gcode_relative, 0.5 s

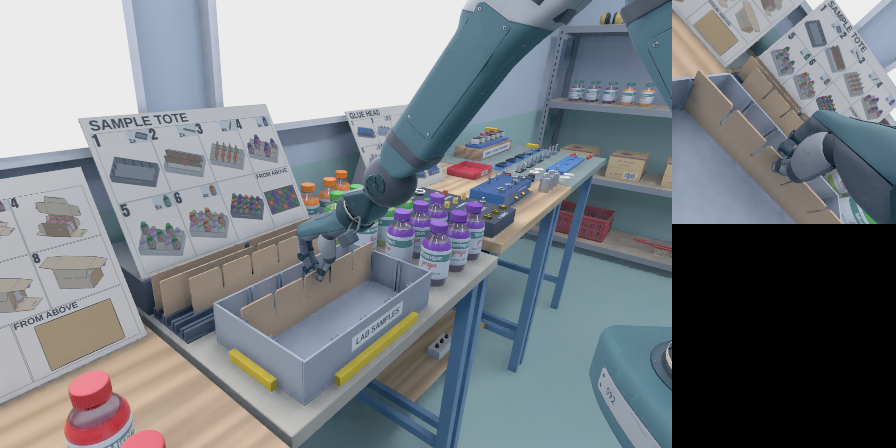R 479 -336 59, 4 -12 -99, 81 -57 10, 0, tips 14 40 124, 20 52 125, 1 52 125. Base. Camera 438 308 412, 1 -93 -37, -100 -2 3

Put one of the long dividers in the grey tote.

G91 G1 X-0.4 Y-0.3 Z-6.3 A-0.2 B0.1 C-0.1 S0.0
M100 (index) -0.5 0.9 0.3
M100 (middle) 0.6 -2.5 -2.2
